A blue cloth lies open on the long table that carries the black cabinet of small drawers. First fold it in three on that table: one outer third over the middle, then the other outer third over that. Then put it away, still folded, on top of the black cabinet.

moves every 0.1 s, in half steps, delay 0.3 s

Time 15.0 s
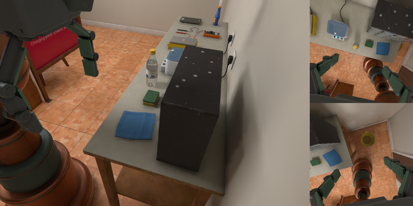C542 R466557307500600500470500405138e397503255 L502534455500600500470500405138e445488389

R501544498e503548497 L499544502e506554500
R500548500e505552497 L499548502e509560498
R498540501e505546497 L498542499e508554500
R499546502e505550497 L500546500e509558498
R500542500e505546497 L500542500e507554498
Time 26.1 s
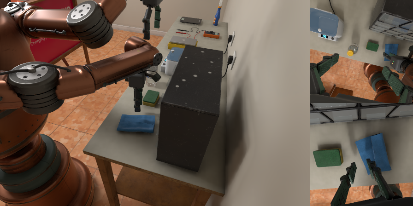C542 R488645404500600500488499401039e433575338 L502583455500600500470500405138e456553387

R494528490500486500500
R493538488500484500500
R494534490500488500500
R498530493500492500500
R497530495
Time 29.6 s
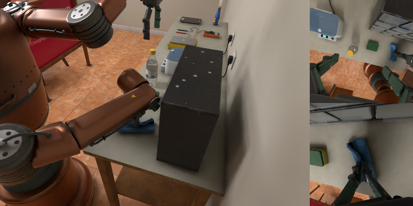C542 R487654384501597526498526403004e430590301 L502583455500600500470500405138e456553387

R499498496492500500511
R501492490481500501529
R499476479471500501500
R499460471469500500538
R497456481475500500500
R497464497484500500538
R496476515489500501500
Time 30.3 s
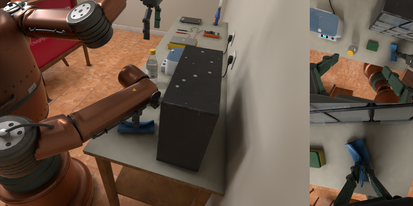C542 R487653382500599516498516401016e432586305 L502583455500600500470500405138e456553387

R496482524492500500533
R495488528494500500500
R495488526496500499522
R499492520496500501500
R498494516
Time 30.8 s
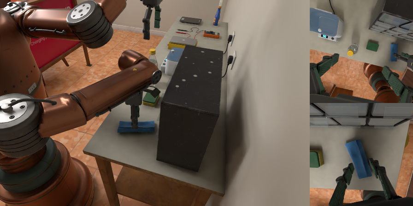C542 R487645382500600503498503400060e434578311 L502583455500600500470500405138e456553387

R499496510
hold
R498498499
hold
hold
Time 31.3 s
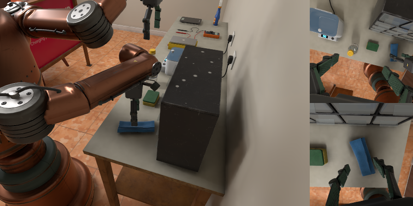C542 R486644387499600500498500400082e434576317 L502583455500600500470500405138e456553387

R504516493500494500500
R510532486500490500500
R512544485500490500500
R511542488501492498500
R505538495
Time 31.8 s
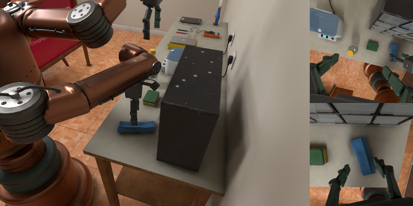C542 R486644386500600500499500400082e434576317 L502583455500600500470500405138e456553387

R501536496
R498534499
R499532498500500500483
hold
R498504499500500500470
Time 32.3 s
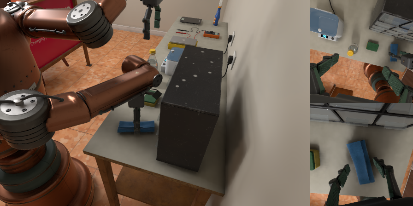C542 R488653384500600500505500400082e434581317 L502583455500600500470500405138e456553387

R498494501
R496494499500500500469
hold
R496496499500500500490
R496498501500500500490
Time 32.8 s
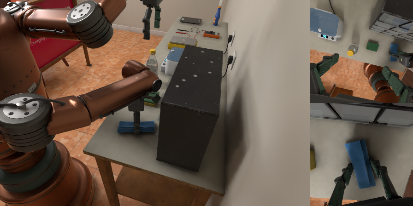C542 R488657384500600500505500400057e433583317 L502583455500600500470500405138e456553387

R496498501500500500490
R498498499500500500490
R500492500500500500490
R500470500500500500490
R500448500500500500490
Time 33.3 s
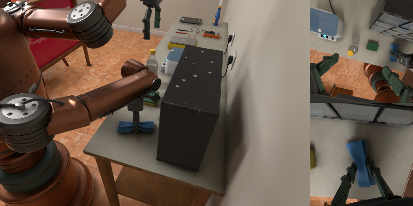C542 R487657384500600500505500400033e433582316 L502583455500600500470500405138e456553387

R498438499
R498444499
R498464499
hold
hold
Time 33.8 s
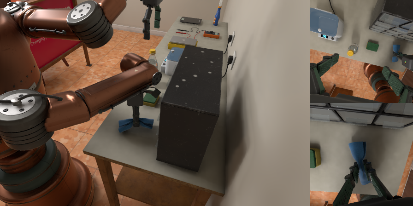C542 R487649384500600500505500400019e434578316 L502583455500600500470500405138e456553387

hold
R495488488500508500500
R492476477500520500500
R486460459500532500500
R482452452500538500500e496486445
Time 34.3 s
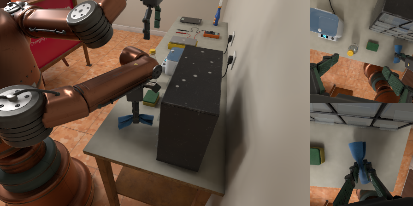C542 R487645384500600500505500400019e434576315 L502583455500600500470500405138e456553387

R479446445500542500500
R480446443500544500500
R480444443499546502500
R480444443499544502500
R479444445499544502500
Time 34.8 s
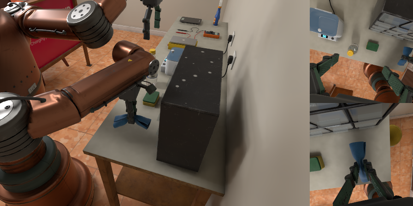C542 R484635374501600500478500402018e433573305 L502583455500600500470500405138e456553387

R481444447499544502500
R484442450499546502500
R487440455499546502500
R488438458499544502500
R491434463500544500500
